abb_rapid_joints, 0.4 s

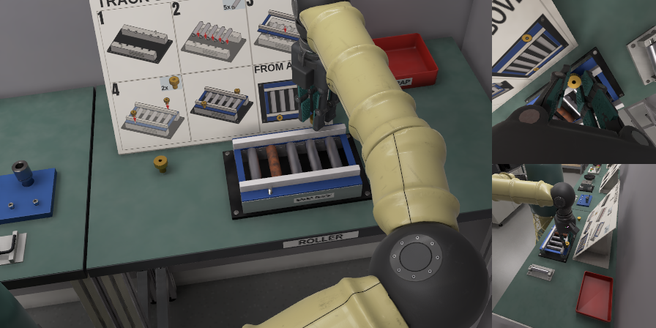R joints 113 23 80 87 111 89 -121, 780 27 941, 1 2 -100, 8 -100 -2, 22. Torso joints 430. Camera 219 -543 1700, 38 55 -74, 77 -63 -7
MoveAbsJ [112.6,22.6,79.7,87.4,110.7,88.6,-121.5], vmax, fine, tool0;
g_MoveTo 22.0;
Set_torso [429.8];

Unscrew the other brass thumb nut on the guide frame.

MoveAbsJ [112.7,22.6,79.7,87.3,110.8,88.7,-121.4], vmax, fine, tool0;
g_MoveTo 0.5;
